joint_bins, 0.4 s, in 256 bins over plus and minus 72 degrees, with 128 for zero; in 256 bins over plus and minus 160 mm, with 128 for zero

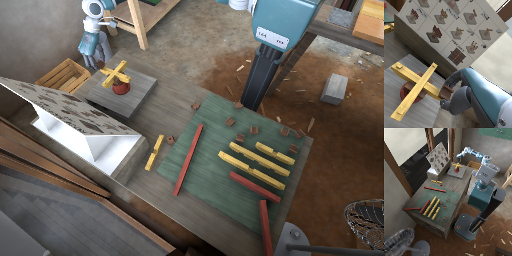R joints 80 78 -81 62 108 -56 -35, 550 -578 1021, 0 0 -100, 98 19 0, 29, tips 15 23 124, 24 68 126, 7 68 125, -10 42 56, -22 41 51. Torso joints 743. Base. Camera 862 174 1707, -38 -28 -88, -59 81 0

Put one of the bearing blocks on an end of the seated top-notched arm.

127 128 128 128 129 129 127 40 129 129 129 128 127 127 128 128 129 128 128 128 128 128 128 128 128 128 128
